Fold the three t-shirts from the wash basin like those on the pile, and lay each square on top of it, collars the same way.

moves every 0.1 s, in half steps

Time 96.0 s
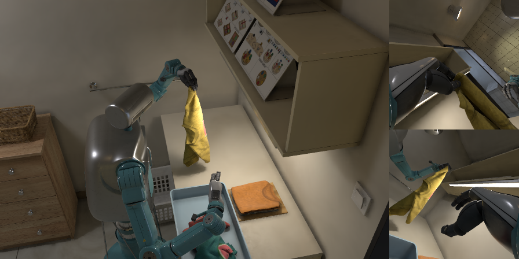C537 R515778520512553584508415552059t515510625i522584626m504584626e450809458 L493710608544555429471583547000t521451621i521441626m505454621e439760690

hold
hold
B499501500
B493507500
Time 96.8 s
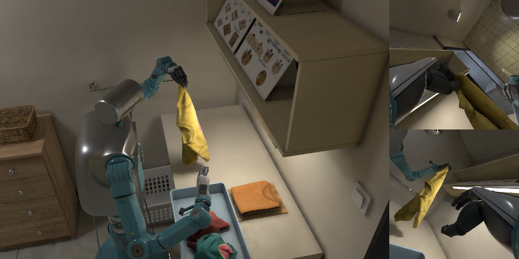C537 R500778530513553584508415552059t515510625i522584626m504584626e437809466 L479710618543555429472583548000t521451621i521441626m505454621e427760698

B459542497
B460541498
B464537498
B470531498
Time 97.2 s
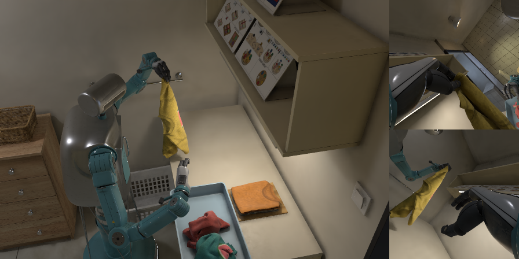C537 R479778544514553584508415552059t515510625i522584626m504584626e416809480 L459710632543555429472583548000t521451621i521441626m505454621e408760712

B479522498
B489511499
hold
hold
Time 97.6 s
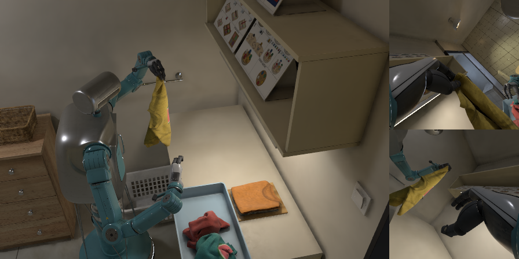C537 R474778547514553584509415552059t515510625i522584626m504584626e409809485 L454710635543555429472583548000t521451621i521441626m505454621e401760717

hold
R498498501
hold
hold
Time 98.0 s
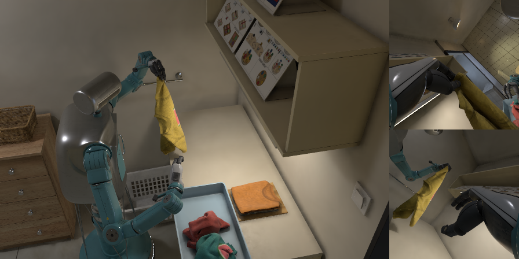C537 R475778547514553584509415552059t515510625i522584626m504584626e409809485 L455710635543555429472583548000t521451621i521441626m505454621e401760717

hold
hold
hold
R496492521497500486500 L514502503
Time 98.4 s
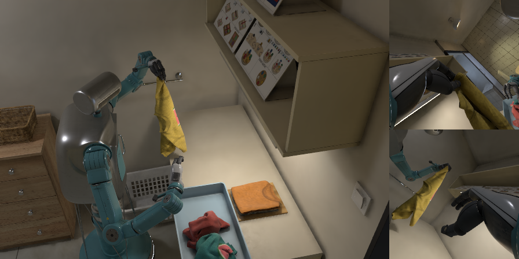C537 R474778547514553584508415552059t515510625i522584626m504584626e409809485 L455710635543555429472583548000t521451621i521441626m505454621e401760717

R490486545496500474500m500499500 L530502505
R488482556494500468500 L538504508
R488480556494500468500t500501500i499499500 L538502508
R488478556493500466500t500501500 L538502508
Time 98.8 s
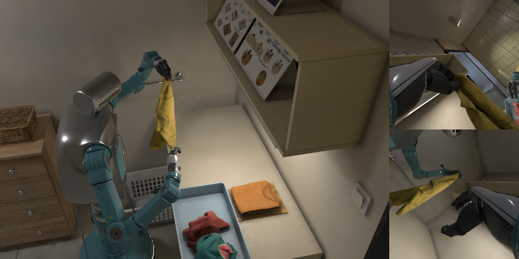C537 R472774559526552581489418556058t515510624i521583626m504583626e412811489 L462711637543555428472583548000t521451621i521441626m505454621e406761715

R488480556493500466500i499500500 L538502508
R491480558494500468500i500499500 L538504508
R491480558495500467500i501500500 L538504508
R490480556495500467500m500499500 L538504508
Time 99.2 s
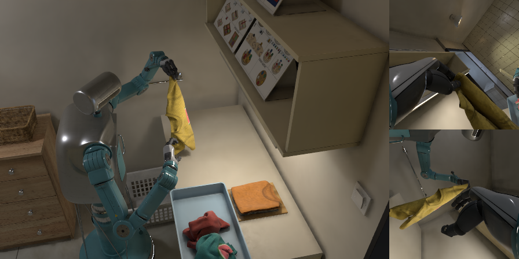C537 R471770569537549579472425560058t515510625i521583626m504583626e417811493 L470712638543555429472583548000t521451621i521441626m505454621e410762712

R488480556494500468500 L537504507
R488480556494500468500t500504500i500497500m500498500 L536504509
R488480556493498466500t500501500i500499500m500499500 L537502511
R488480556493498466500t500504500i499498500m500498500 L536502509
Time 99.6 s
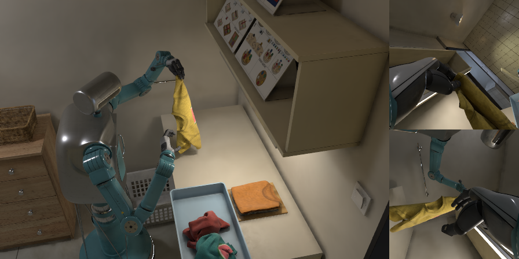C537 R469765583549542577453439563054t515512625i521581626m504582626e424811498 L478712640543555428472583548000t521451621i521441626m505454621e415762709

R487478559494500468500t500501500m500499500 L533504506
R489474563491506471500t500500499 L526502505
R493470568486510476500t500501500i500499500m500499500 L519502505
R494466571485514478500t500499500 L517502506
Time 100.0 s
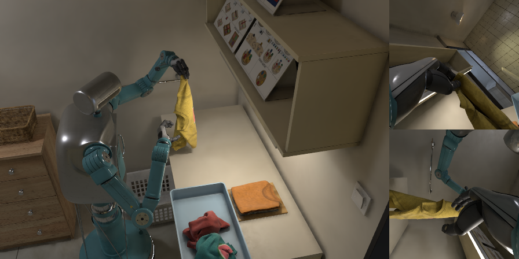C537 R468760594558537572445452569053t515513624i521581626m504581626e434807505 L483713641543555428472583548000t521451621i521441626m505454621e418762707

R494466571483514479500t500501501 L516504507
R494464571483514479500e566460579 L515502505
R492462572483514479500t500501500i500499500m500499500 L515502505
R492462572485516478500 L515502505
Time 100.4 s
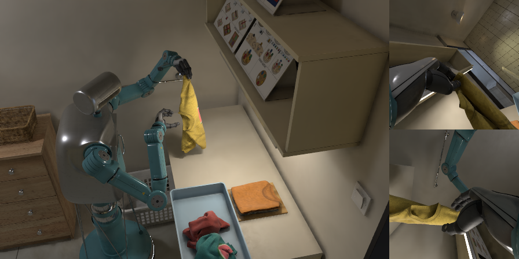C537 R467751611573535559447472580051t515514625i521580626m504580626e448798520 L487714643543555429472583548000t521451621i521441626m505454621e419762705

R492466572484516476500e552434576 L514502503
R491466575482514477500t500501500e553414563 L514502503
R494466576483514479500t500501500e550396555 L514502503
R498466574483514479500t500504499i500497499m500498499e542388552 L515502505
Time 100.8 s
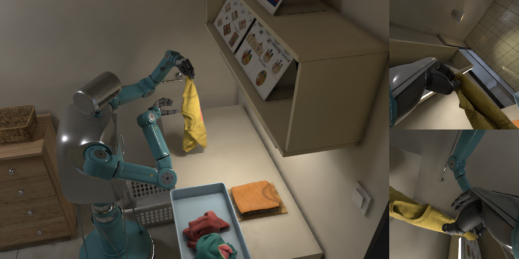C537 R466745624582529549452489587050t515515625i521580626m504579626e459781534 L489714643543555429472583548000t521451621i521441626m505454621e421762704

R499470567484514481500t500501500i500499500m500499500e530394548 L515502505
R500482543488510487500 L512502502
hold
R500500500500500500500
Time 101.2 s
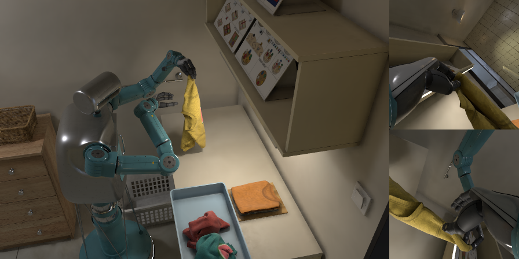C537 R466741633588524540458501591048t515516625i521579626m504579626e463767542 L492714644543555429472583548000t521451621i521441626m505454621e422762703

L500498500
R502500499
hold
hold
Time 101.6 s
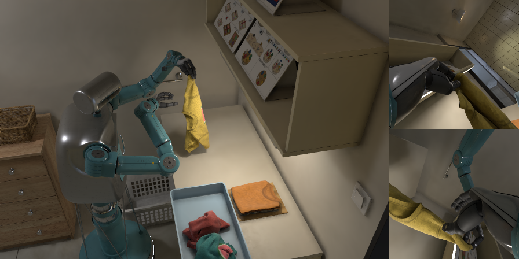C537 R466740633588524541458500591048t515516625i521579626m504579626e463767541 L492714644543555429472583548000t521451621i521441626m505454621e422762703

R502502499
hold
R502500499
hold
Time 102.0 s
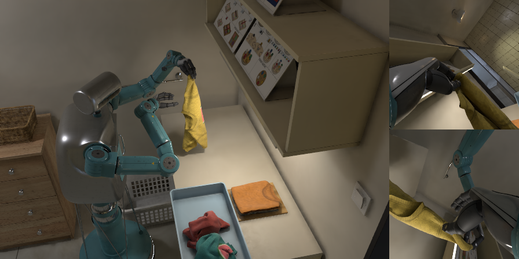C537 R466741633588524541458500591048t515516625i521579626m504579626e463767541 L492714644543555429472583548000t521451621i521441626m505454621e422762703

hold
hold
hold
hold
